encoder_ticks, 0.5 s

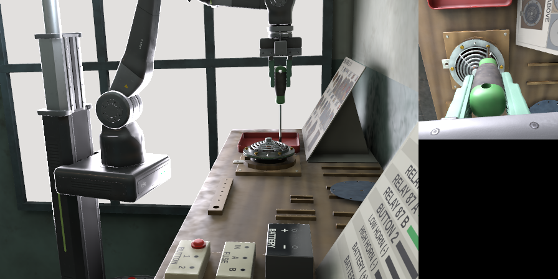R joints -8 29 68 0 83 -98, 583 6 227, 0 0 -100, 96 27 0, 31. Torso joints 424. Base. Camera 893 -1253 378, -38 90 -23, 92 38 -4
1958,2380,2818,2047,2993,933,31,424,0,0,2048

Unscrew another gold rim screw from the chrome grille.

1957,2386,2820,2048,2985,452,21,424,0,0,2048
